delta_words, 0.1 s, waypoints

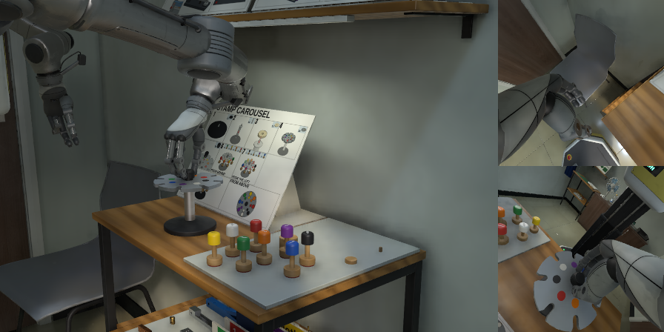R -148 296 1267, 0 100 0, -59 0 -80, 28, tips 15 29 133, 25 74 135, 7 72 134, -11 47 61. L -469 238 1435, 37 86 -34, 37 -47 -80, 49, tips 13 -18 134, 26 -84 136, 7 -84 136, -11 -43 72. Base. Camera 1238, 0 22 98, 100 1 0

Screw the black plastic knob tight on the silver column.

R right 0 open 10t499494500i500503500m500506501r500497507 L right 0 close 1t500500500i501500500m500500500r500500500 B500500500
